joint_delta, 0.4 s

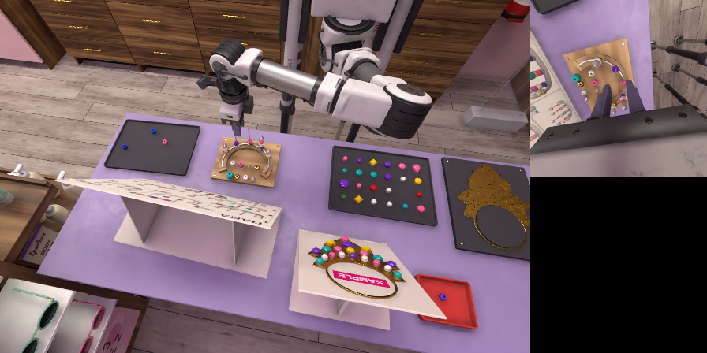R joints -23 108 75 127 67 91 -16, 497 -252 110, 0 0 -100, -100 0 0, 26. Torso joints 595. Base. Camera 975 -77 714, -48 -10 -87, -19 98 -1

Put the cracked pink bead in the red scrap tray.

R463479523555528478492500
